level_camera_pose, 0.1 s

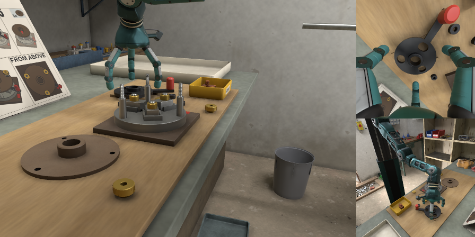R -121 181 816, 0 100 0, 21 0 -98, 126, tips 0 -72 153, 62 36 153, -62 36 153. Base. Camera 237, 1 34 94, 100 -2 0
R470545454500600500521500402126t500500500i500500500m500500500 B500500500

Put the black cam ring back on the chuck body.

R470550454500600500521500402126
